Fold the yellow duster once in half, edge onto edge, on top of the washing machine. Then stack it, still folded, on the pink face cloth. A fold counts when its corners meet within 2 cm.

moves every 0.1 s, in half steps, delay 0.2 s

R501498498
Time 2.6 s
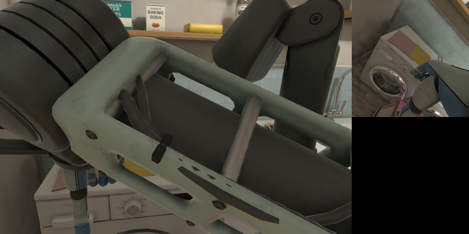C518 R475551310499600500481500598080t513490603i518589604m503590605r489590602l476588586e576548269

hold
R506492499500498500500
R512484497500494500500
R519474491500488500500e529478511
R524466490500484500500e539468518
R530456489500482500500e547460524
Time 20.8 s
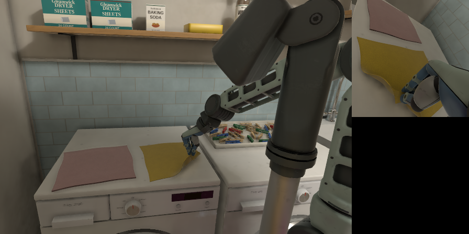C518 R515595439504600497414505551000t513526603i517535603m503536604r490538602l477539592e598502359

R447476526496502492500
R445480529496502492500
R446484530496502495500
R442488532496502495500
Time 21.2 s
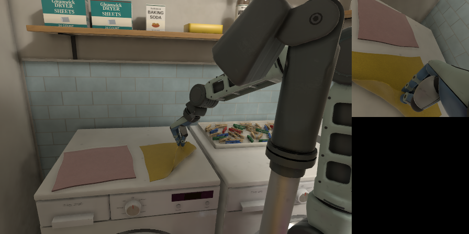C518 R502589446511599494415512551000t513526603i517535603m503536604r490538602l477539592e591503369

R442494532497500493500
R441502534496500492500
R444506533495502494500
R445510535496502495500
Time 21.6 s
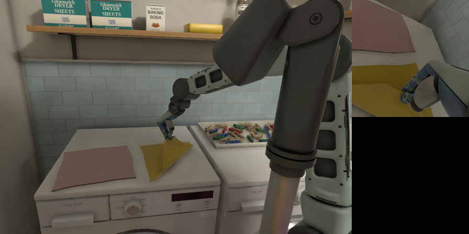C518 R491588452515598491416518551000t513526603i517535603m503536604r490538602l477539592e581506382

R445514535496502495500
R448518534496502492500
R452524529496500492500
R456528530496500495500
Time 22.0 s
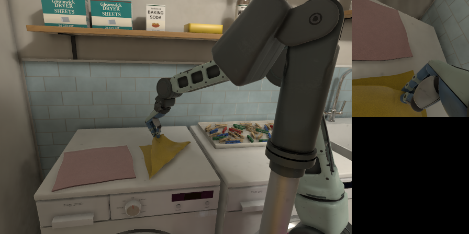C518 R479591460520597487418524552000t513526603i517535603m503536604r490538602l477539592e570512394

R462532529496502495500t506540475
R464536526497502493500
R468542524497502493500
R476544520496502495500
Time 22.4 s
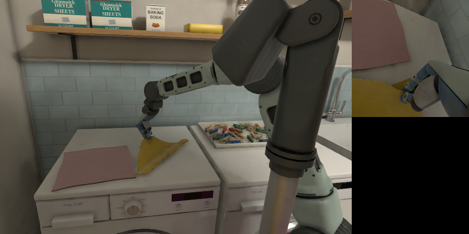C518 R468600468526595484420531551000t513526603i517536603m503536604r490538602l477539592e560519403

R487530511498500496500
hold
R501496498500500500500
hold
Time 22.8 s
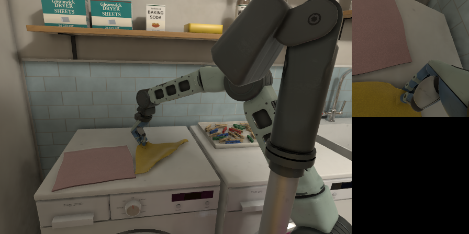C518 R465606470529594482421534551000t513526603i517536603m503536604r490538602l477539592e555523408

hold
R510466493502500504500
R522436486505498506500
R531426481506498509500
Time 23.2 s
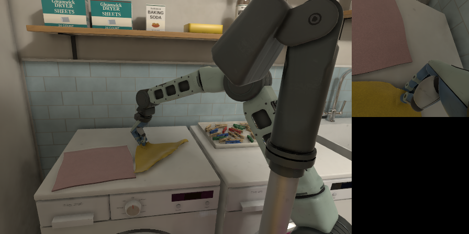C518 R465606470529594481421534551000t513526603i517536603m503536604r490538602l477539592e556522407

R534438477504498508500
R542446473504500508500
R548452471505500506500
R555458465505498506500
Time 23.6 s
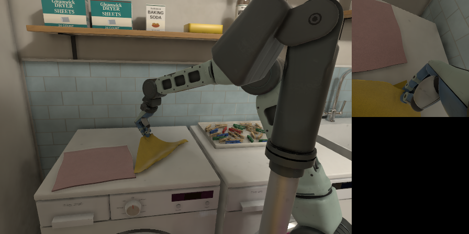C518 R473590466522597486418526552000t513526603i517536603m503536604r490538602l477539592e566514398

R559464463504498508500
R563472461504498508500
R565480461504498508500
R566490459504498508500
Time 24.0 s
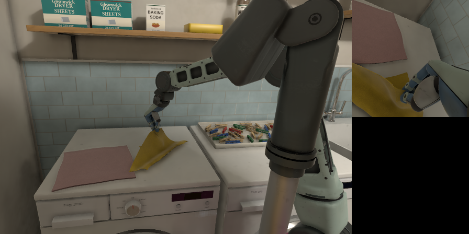C518 R484583459517598489417520552000t513526603i517536603m503536604r490538602l477539592e579507386

R566498459504500505500
R566506459504500505500
R564512460504498508500
R564522462504498508500
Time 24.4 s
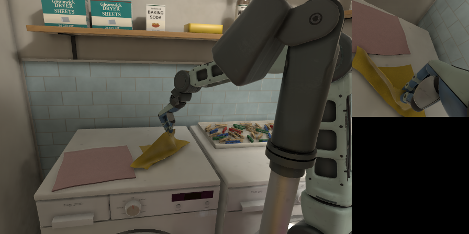C518 R498582451512599493415514551000t513526603i517535603m503536604r490538602l477539592e590503371

R560530465504498508500
R555538465504498508500
R548544468504498508500
R544550473505500506500
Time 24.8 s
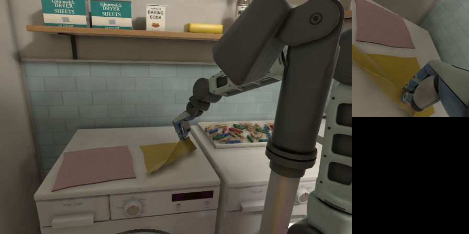C518 R512588443506600496414507550000t513526603i517535603m503536604r490538602l477539592e598502359

R539556476505500506500
R532564479504498508500
R522564484504498508500
R514542491
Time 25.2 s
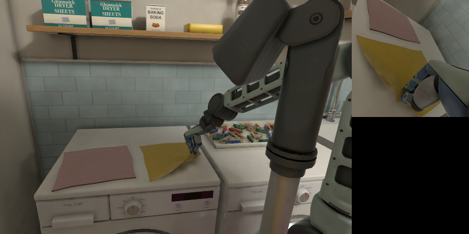C518 R521600438500600500413500550000t513526603i517535603m503536604r490538602l477539592e601502355

R505514496502500501500
hold
hold
hold
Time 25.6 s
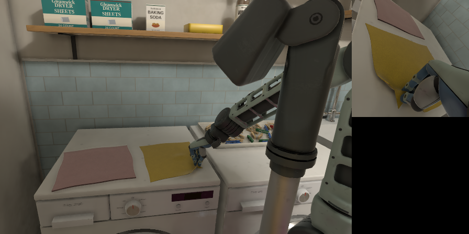C518 R523608436497600502413497549000t513526603i517535603m503536604r490538602l477539592e601502357

R494474508498514499500
R488452516496528495500
R488448521496534492500
R488456526495534494500
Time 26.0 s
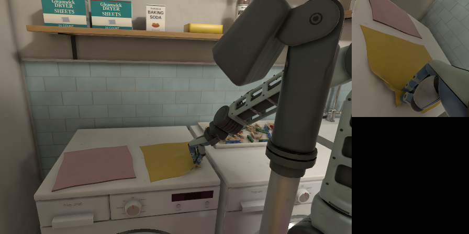C518 R522601439500600500420500561000t513526603i517535603m503536604r490538602l477539592e601502355

R487460532495534494500
R486464537495536494500
R486470539494536495500
R488474541494534495500
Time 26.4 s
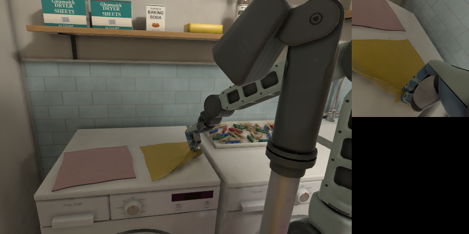C518 R519594445504600495437506577000t513527603i517536603m503536604r490538602l477539592e597502355

R489476546494534495500
R489480549494534495500
R490486552494536495500
R490492552494534498500
